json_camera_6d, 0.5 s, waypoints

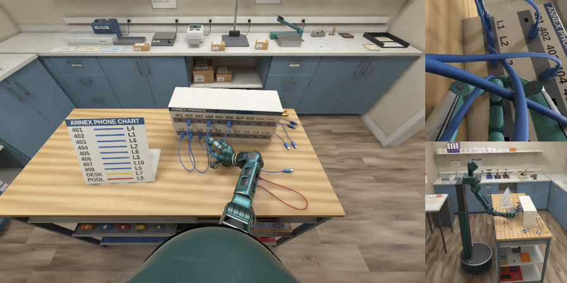R -9 -7 822, -64 -62 46, 51 -78 -35, 4, tips 0 -9 153, 9 5 152, 9 -5 134. Base. Head 0 50. Camera 688, 0 -64 -77
{"arm": {"position": [-0.009, -0.007, 0.822], "rotation": [-0.574, -0.009, -0.818, 0.512, -0.785, -0.350], "gripper": 0.004, "thumb": [0.000, -0.009, 0.153], "index": [0.009, 0.005, 0.152], "middle": [0.009, -0.005, 0.134]}, "base": [0.000, 0.000, 0.000], "head": [0.000, 0.872]}

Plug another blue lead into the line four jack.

{"arm": {"position": [-0.010, -0.007, 0.822], "rotation": [-0.565, -0.016, -0.825, 0.514, -0.789, -0.337], "gripper": 0.022, "thumb": [0.000, -0.018, 0.152], "index": [0.025, 0.014, 0.152], "middle": [0.009, -0.005, 0.134]}, "base": [0.000, 0.000, 0.000], "head": [0.001, 0.872]}
